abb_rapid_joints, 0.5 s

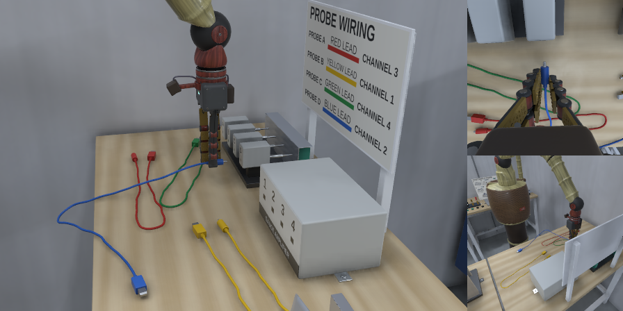R joints -2 56 27 59 0 38 15, 733 26 69, -1 0 -100, -22 -98 0, 12. Torso joints 411. Camera 324 -892 515, 41 82 -40, 89 -45 0
MoveAbsJ [-2.0,55.7,27.3,59.3,-0.1,37.7,14.9], vmax, fine, tool0;
g_MoveTo 12.3;
Set_torso [410.7];

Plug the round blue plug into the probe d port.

MoveAbsJ [-2.0,56.1,27.1,58.8,-0.2,37.8,15.0], vmax, fine, tool0;
g_MoveTo 0.1;
